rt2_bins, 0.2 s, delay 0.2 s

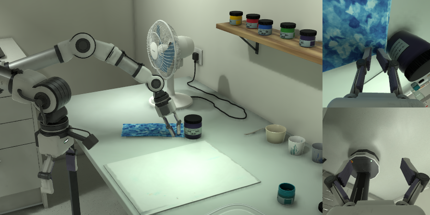R 680 -247 239, 0 0 -100, 0 -100 0, 96. L 713 550 19, 42 -1 -91, 88 24 40, 20. Camera 1233 -1062 806, -32 87 -37, 94 33 -2

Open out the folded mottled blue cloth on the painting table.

0 128 128 128 128 128 128 0 128 127 130 128 109 127 217
